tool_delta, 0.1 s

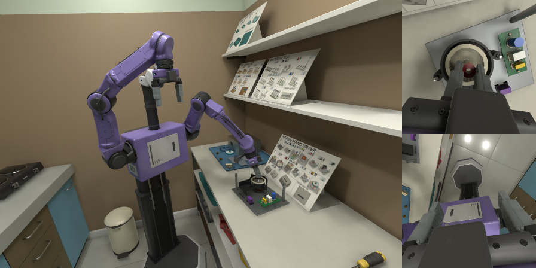R -134 84 743, 1 100 0, -71 0 -70, 94. L 286 565 936, 31 95 -5, -15 0 -99, 21. Base. Camera 682, -2 30 95, 100 8 0

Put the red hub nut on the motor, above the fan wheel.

R500500500500500500500 L500500501500500500492 B500500500
